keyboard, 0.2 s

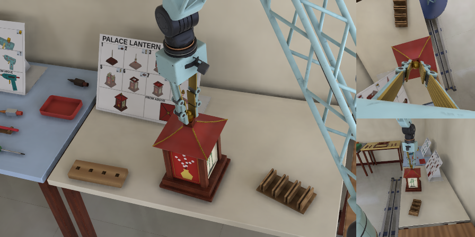R -73 1023 1075, 0 100 0, -73 0 -69, 29. Base. Camera 1318, -7 70 72, 99 10 0

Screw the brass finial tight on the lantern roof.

> z9
